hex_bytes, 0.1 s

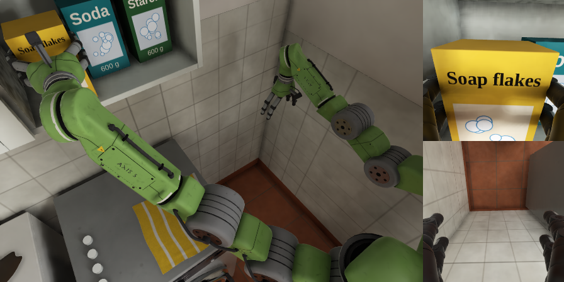R 273 779 810, 0 100 0, -83 0 -55, 126, tips 18 -74 147, 18 74 147, -18 74 147, -18 -74 147. L -362 302 495, -55 7 83, 84 0 55, 100, tips 19 59 148, 18 -58 147, -18 -58 147, -18 58 147. Camera 1000, -2 78 63, 100 3 0

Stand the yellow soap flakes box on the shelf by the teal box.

8008008008008008000008008008008008008008008008008008008008007FF80080080080066880088D8008006F380D80070080D80090080D
